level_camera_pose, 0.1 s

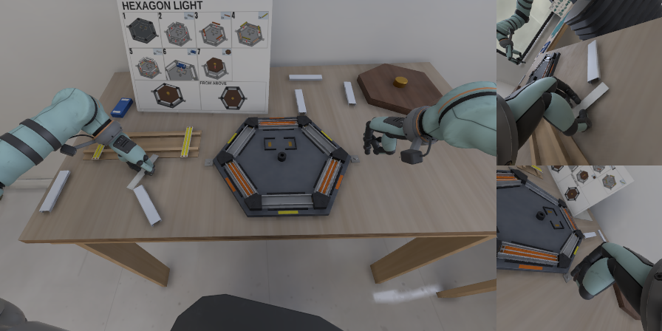R 258 406 329, 0 100 0, -40 0 92, 0, tips 18 37 67, 15 40 104, 5 37 62. L -287 496 344, 2 100 0, -93 2 37, 7, tips 15 -25 90, 15 -51 91, 5 -37 58. Base. Head 12 46. Camera 494, -2 81 59, 100 3 0
R565601332500600500460500592000t500500500i500500500m500500500 L428624336502600500407502537007t500500500i500500500m500500500 B500500500 E500500

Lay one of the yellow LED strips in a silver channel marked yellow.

Rt501501500m500499500 L428624336502600500407502537004t500499499i500502500
